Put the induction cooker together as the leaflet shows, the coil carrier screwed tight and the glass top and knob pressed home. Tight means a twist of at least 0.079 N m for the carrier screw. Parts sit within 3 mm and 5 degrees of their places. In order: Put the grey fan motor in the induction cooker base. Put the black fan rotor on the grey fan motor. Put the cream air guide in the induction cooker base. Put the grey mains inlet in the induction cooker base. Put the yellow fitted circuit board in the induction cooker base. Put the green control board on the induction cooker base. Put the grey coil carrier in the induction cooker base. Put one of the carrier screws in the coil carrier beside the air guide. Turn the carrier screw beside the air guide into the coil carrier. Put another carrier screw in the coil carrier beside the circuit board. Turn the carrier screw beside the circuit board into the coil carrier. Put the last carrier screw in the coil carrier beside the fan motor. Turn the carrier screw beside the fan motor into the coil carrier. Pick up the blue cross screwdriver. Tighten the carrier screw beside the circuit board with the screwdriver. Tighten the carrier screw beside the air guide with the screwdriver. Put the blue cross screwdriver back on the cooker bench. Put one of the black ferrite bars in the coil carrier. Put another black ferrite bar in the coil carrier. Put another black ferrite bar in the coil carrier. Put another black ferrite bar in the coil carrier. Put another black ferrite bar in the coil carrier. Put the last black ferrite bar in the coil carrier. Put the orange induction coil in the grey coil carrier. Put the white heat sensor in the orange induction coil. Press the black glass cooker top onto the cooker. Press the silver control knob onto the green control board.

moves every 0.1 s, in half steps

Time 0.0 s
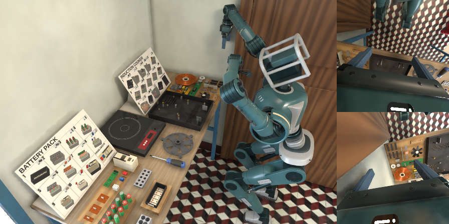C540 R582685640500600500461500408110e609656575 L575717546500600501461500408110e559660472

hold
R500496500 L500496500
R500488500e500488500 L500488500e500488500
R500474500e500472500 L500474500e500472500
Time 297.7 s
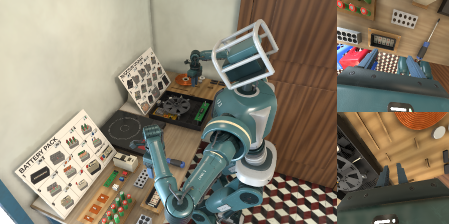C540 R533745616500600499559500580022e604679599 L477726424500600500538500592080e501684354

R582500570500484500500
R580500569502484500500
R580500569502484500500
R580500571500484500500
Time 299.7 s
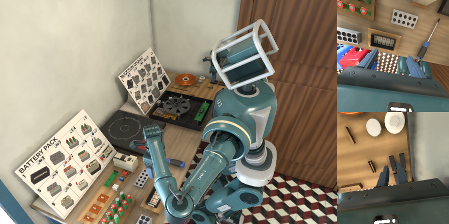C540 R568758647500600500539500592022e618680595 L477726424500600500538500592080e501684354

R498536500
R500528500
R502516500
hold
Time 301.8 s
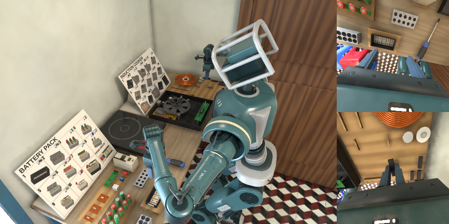C540 R552745631498600499528502596013e619679595 L477726424500600500538500592080e501684354

R416502422497484505500
R416502422496486503500
R419500424496486503500
R418500422497484505500e450502513
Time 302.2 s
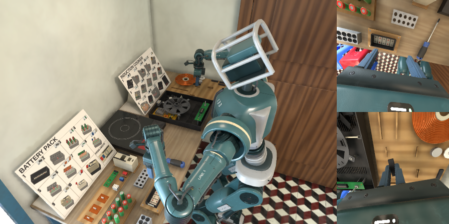C540 R534745613496600496517504598013e610680598 L477726424500600500538500592080e501684354

R418500422499484504500e442498515
R416498422498484502500
R416498422496484503500
R418500422496484503500
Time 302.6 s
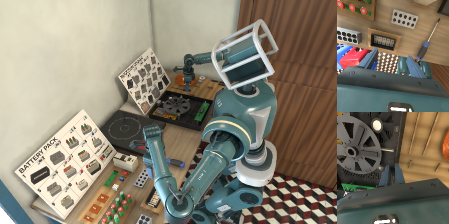C540 R516745596495600494505506600013e595681600 L477726424500600500538500592080e501684354

R418502422497484505500
R419500424497484505500
R419498424496486503500
R421502425498486502500
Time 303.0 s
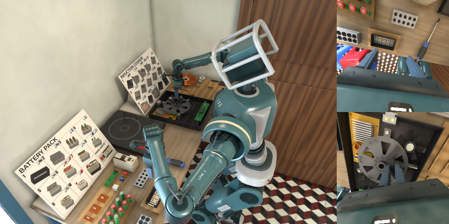C540 R498745579494599491493508599013e578682599 L477726424500600500538500592080e501684354

R430516432498486502500e425506481
R445528447498490502500e437506481
R467532467498494502500
R485528486
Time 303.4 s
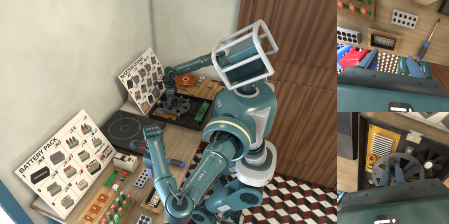C540 R488751569493599490486509599013e564684595 L476726424500600500538500592080e501684354

R495518497
R500506500
hold
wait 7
R498498502
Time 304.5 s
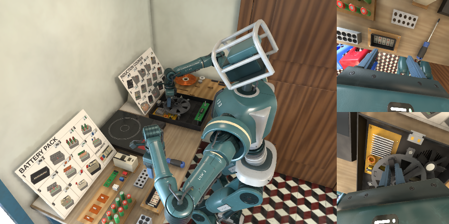C540 R488752569493599490486509599013e563685595 L477726424500600500538500592080e501684354

R498500502
R500504500
R500506500
R502504500
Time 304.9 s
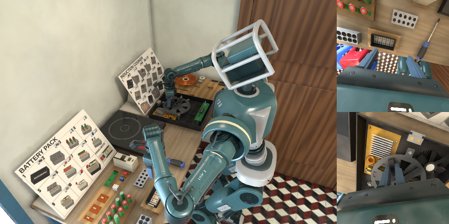C540 R487753569493599490486509599013e563686595 L477726424500600500538500592080e501684354

R504500501
R504500501
R502500502501500496500
R502502500501500494500
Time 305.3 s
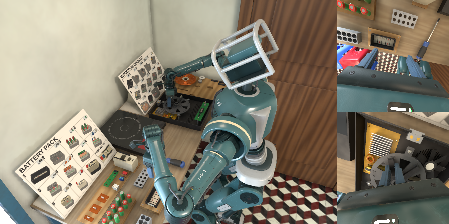C540 R488753569494599490486509599013e563686595 L477726424500600500538500592080e501684354

R500502500500500490500
R500502500502500487500
hold
R498500500502500498500
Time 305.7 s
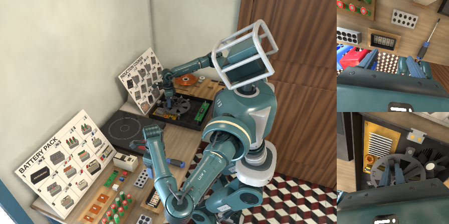C540 R488753569501600491487509599013e560685593 L476726424500600500538500592080e501684354

R498500502
R498502502504500499500
R498502502508500501500
R498502500513500502500
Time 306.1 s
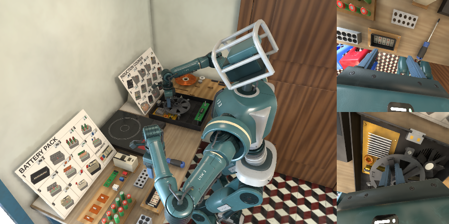C540 R488754569501600494487506599013e559685593 L477726424500600500538500592080e501684354

R498502500511500502500
R500502498506500501500
hold
hold
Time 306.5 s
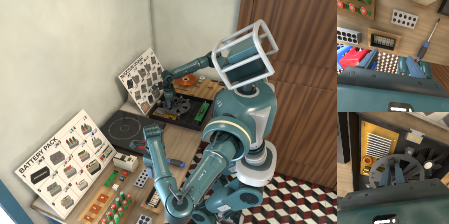C540 R488754569501600500487500599013e558685593 L477726424500600500538500592080e501684354

hold
R498502500500500500515
R498502500500500500506
hold
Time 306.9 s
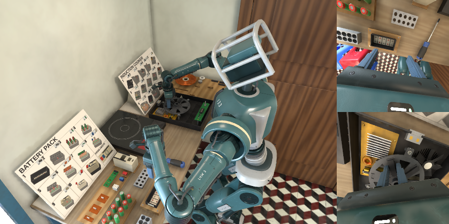C540 R488754569501600500487500599019e558685592 L477726424500600500538500592080e501684354

hold
hold
hold
R502484500
R507468503500502500534
